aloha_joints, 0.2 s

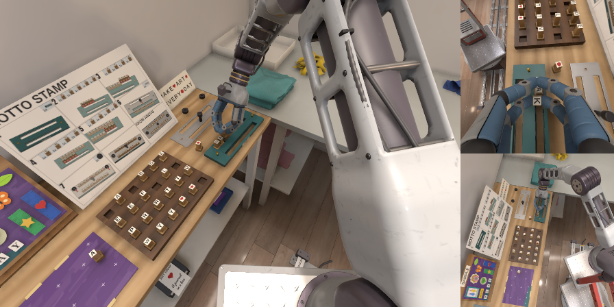R joints -14 53 83 26 71 -58, 780 239 62, -49 30 -82, 53 85 0, 0, tips 18 -5 145, 18 6 145, -18 12 146, -18 -12 147. Torso joints 430. Base. Head 2 52. Camera 278 193 578, 61 2 -79, 4 -100 0
[-0.253, 0.932, 1.455, 0.455, 1.243, -1.013, 0.00, 0.018, -0.005, 0.145, 0.018, 0.006, 0.145, -0.018, 0.012, 0.146, -0.018, -0.012, 0.147, 0.430, 0.000, 0.000, 0.000, 0.040, 0.910]

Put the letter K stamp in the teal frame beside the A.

[-0.255, 0.942, 1.457, 0.456, 1.229, -1.016, 0.00, 0.018, 0.009, 0.138, 0.018, -0.015, 0.133, -0.018, -0.013, 0.134, -0.018, 0.013, 0.134, 0.430, 0.000, 0.000, 0.000, 0.042, 0.910]
